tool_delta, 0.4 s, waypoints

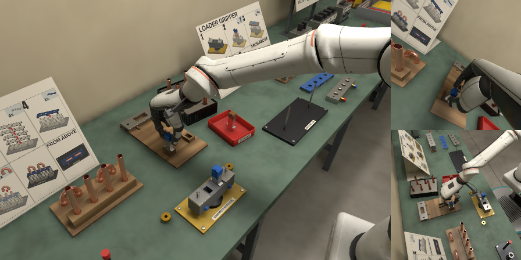R -80 637 702, 0 100 0, -72 0 69, 19, tips 21 38 177, 22 95 178, 9 62 105, -14 57 94, -30 56 85. Base. Camera 724, 1 66 75, 100 -1 0

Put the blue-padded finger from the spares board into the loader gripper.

R500500500500500500490t500508500i500494500m500500500l501500500 B500500500
